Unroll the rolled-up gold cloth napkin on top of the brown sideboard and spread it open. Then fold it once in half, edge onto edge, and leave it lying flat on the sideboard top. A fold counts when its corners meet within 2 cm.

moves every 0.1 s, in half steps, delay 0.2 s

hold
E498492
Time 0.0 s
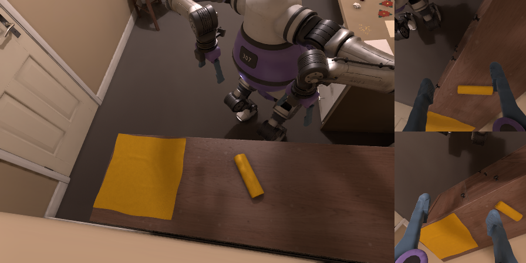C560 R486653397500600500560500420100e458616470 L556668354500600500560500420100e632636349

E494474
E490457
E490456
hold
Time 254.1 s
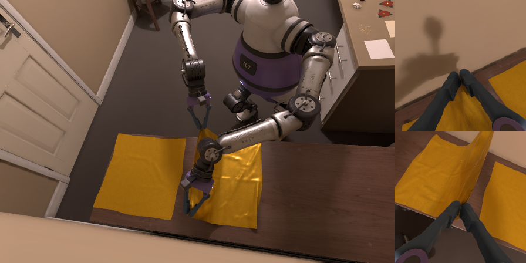C560 R473679353501576435400500499001e459632468 L461678274461556427409490541001e557654345

hold
hold
hold
hold
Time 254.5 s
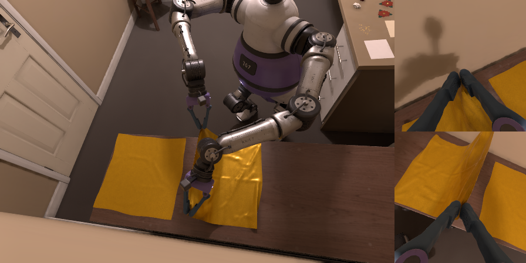C560 R473679353501576435400500498001e459632468 L461678274461556427409490541001e557654345

hold
hold
hold
hold
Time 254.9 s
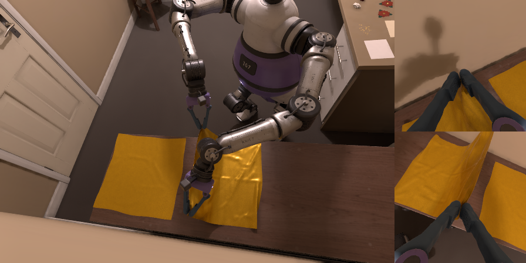C560 R473679353501576435400500498001e459632468 L461678274461556427409490541001e557654345

hold
hold
hold
hold
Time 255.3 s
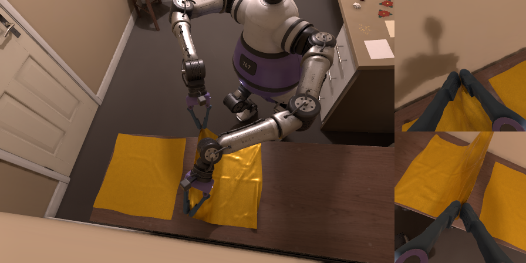C560 R473679353501576435400500498001e459632468 L461678274461556427409490541001e557654345

hold
hold
hold
hold
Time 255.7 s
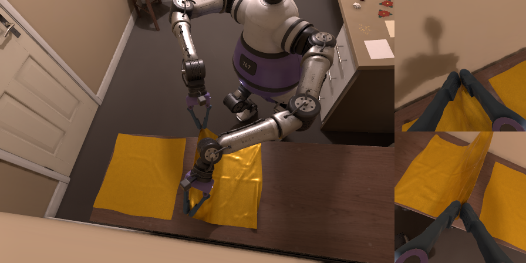C560 R473679353501576435400500498001e459632468 L461678274461556427409490541001e557654345

hold
hold
hold
hold
hold
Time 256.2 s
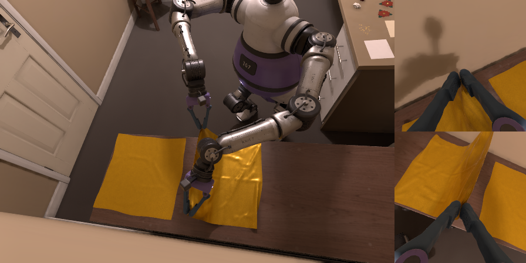C560 R473679353501576435400500498001e459632468 L461678274461556427409490541001e557654345

hold
hold
hold
hold
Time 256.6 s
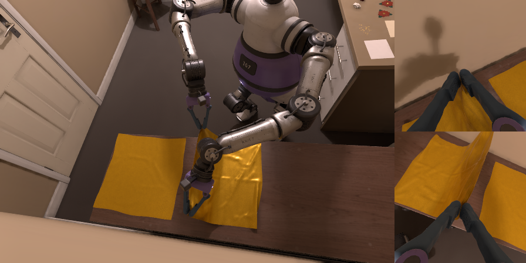C560 R473679353501576435400500498001e459632468 L461678274461556427409490541001e557654345

hold
hold
hold
hold
hold
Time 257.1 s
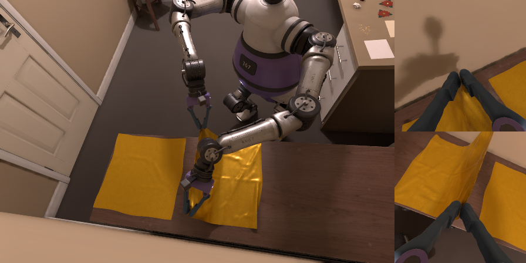C560 R473679353501576435400500498001e459632468 L461678274461556427409490541001e557654345

hold
hold
hold
hold
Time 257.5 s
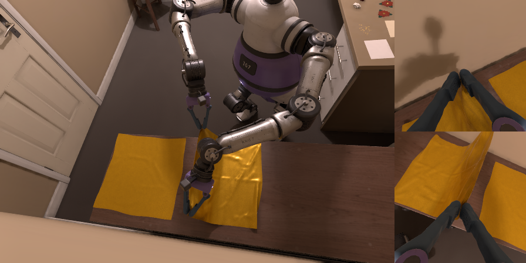C560 R473679353501576435400500498001e459632468 L461678274461556427409490541001e557654345

hold
hold
hold
hold
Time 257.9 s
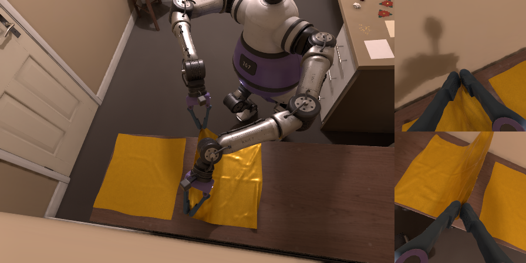C560 R473679353501576435400500498001e459632468 L461678274461556427409490541001e557654345

hold
hold
hold
hold
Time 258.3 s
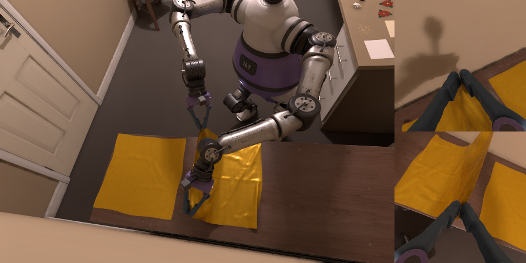C560 R473679353501576435400500498001e459632468 L461678274461556427409490541001e557654345

hold
hold
hold
hold
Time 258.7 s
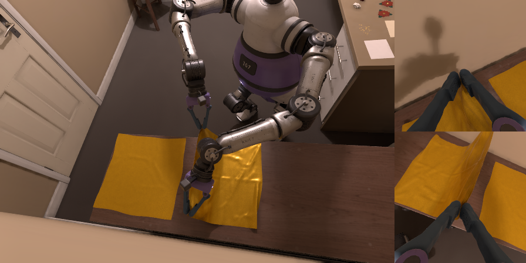C560 R473679353501576435400500498001e459632468 L461678274461556427409490541001e557654345

hold
hold
hold
hold
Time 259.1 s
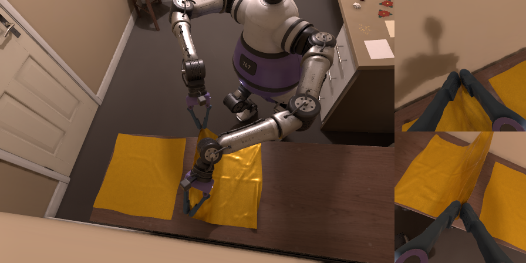C560 R473679353501576435400500498001e459632468 L461678274461556427409490541001e557654345

hold
hold
hold
hold
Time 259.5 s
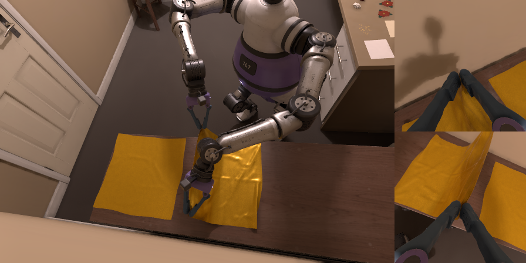C560 R473679353501576435400500498001e459632468 L461678274461556427409490541001e557654345

hold
hold
hold
hold
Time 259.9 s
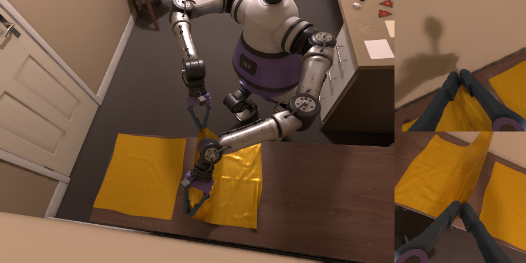C560 R473679353501576435400500498001e459632468 L461678274461556427409490541001e557654345

hold
hold
hold
hold
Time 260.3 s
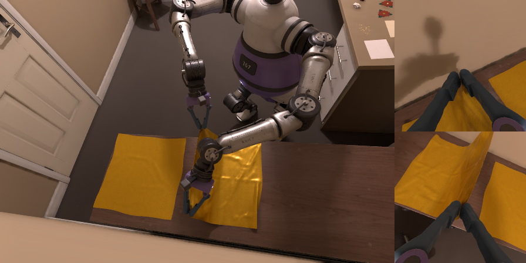C560 R473679353501576435400500498001e459632468 L461678274461556427409490541001e557654345

hold
hold
hold
hold
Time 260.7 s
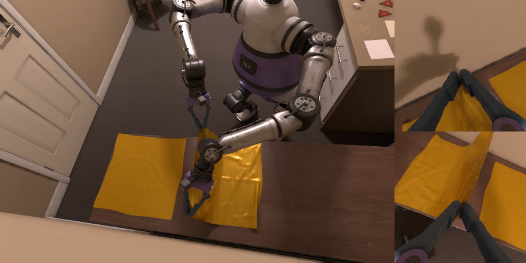C560 R473679353501576435400500498001e459632468 L461678274461556427409490541001e557654345

hold
hold
hold
hold
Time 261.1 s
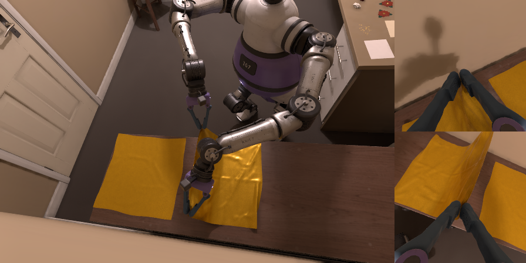C560 R473679353501576435400500498001e459632468 L461678274461556427409490541001e557654345

hold
hold
hold
hold
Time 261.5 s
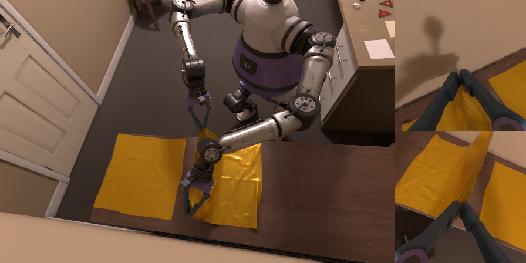C560 R473679353501576435400500498001e459632468 L461678274461556427409490541001e557654345

hold
hold
hold
hold
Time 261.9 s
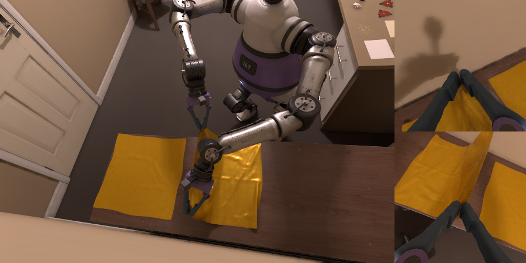C560 R473679353501576435400500498001e459632468 L461678274461556427409490541001e557654345

R494486501498502498500e501488506 L494486501498504500500
R490470501496504496500 L490468501496506498500
R486454503494504497500 L486452503492508499500
R482444502494504497500 L482444504490510501500
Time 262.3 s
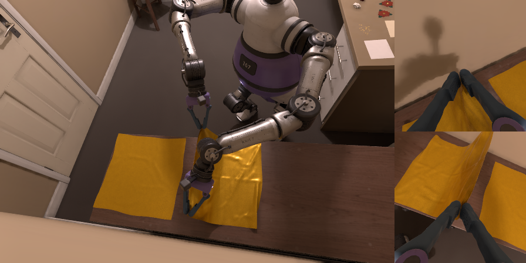C560 R473678353501575434400501499001e459631468 L460677274460555427410490542001e556653345

R480436500494504497500 L480436502488512503500
R482430502493504495500e501480512 L478430502486512503500
R480428502493506495500e503476512 L480428502487512505500e493472509
R480428502493506495500e503480510 L480428504487512505500
